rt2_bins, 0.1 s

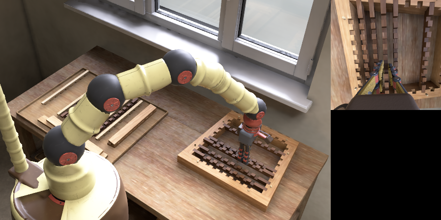R 617 -372 75, 0 1 -100, 100 -3 0, 13. Base. Camera -485 -761 1388, 59 43 -68, 58 -81 0

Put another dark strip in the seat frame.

0 128 128 127 128 128 128 237 128 128 128
